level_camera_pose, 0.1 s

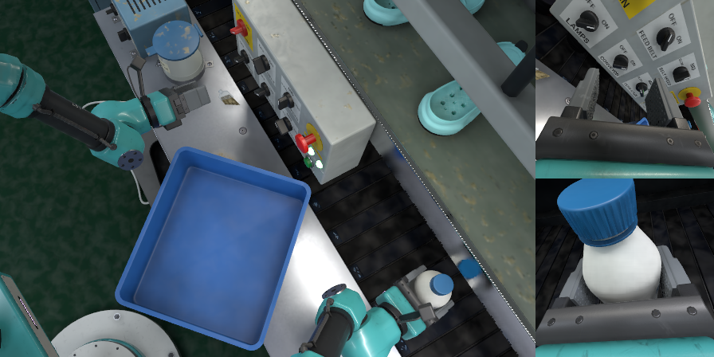R 314 991 135, 81 22 54, 56 0 -83, 71. L -159 911 539, 87 12 47, 41 -70 -58, 59. Camera 1117, -1 94 35, 100 1 0
R579748284581522554556500417071 L460728385587512547541430442059

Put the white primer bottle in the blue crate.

R568742286579521558559500420061
